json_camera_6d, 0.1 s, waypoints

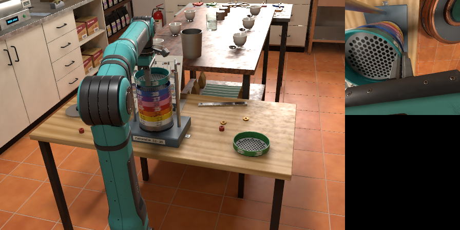R -97 -133 1431, 6 87 50, -15 50 -85, 2. Base. Camera 876, -6 -87 -49
{"arm": {"position": [-0.097, -0.133, 1.431], "rotation": [0.988, 0.024, -0.155, -0.146, 0.498, -0.855], "gripper": 0.002}, "base": [0.000, 0.000, 0.000]}

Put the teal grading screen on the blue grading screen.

{"arm": {"position": [-0.097, -0.129, 1.433], "rotation": [0.990, 0.017, -0.142, -0.131, 0.500, -0.856], "gripper": 0.000}, "base": [0.000, 0.000, -0.001]}
